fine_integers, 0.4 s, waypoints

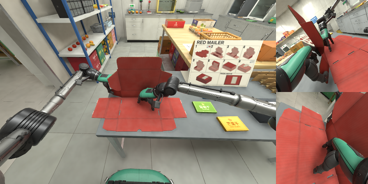R 487 -27 15, 1 1 -100, 51 86 1, 60, tips 14 -7 124, 14 93 127, 6 45 63, -10 43 57, -22 41 52. L 561 142 52, -14 -46 -87, 3 88 -47, 42, tips 15 -8 117, 15 -86 118, 6 -43 74, -10 -40 66, -21 -39 60. Base. Head 2 36. Camera 164 3 463, 69 2 -72, 3 -100 0
48715,-2682,1509,8321,30236,137,6041,1379,-676,12410,1404,9276,12703,608,4452,6347,-990,4309,5654,-2170,4139,5166,56069,14242,5227,-965,-29187,7292,4166,1515,-792,11726,1487,-8580,11849,609,-4337,7422,-1012,-3964,6635,-2137,-3890,6005,0,0,0,281,6240

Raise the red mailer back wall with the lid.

48508,-3197,-624,8370,30355,-106,4558,1472,1020,12707,1534,8424,12801,607,4448,6337,-999,4337,5577,-2135,4139,5169,56464,14146,5063,-1633,-29387,7286,4062,1481,-820,11724,1535,-8433,11848,607,-4417,7443,-1015,-3960,6690,-2114,-3891,6008,-2,-2,0,285,6240
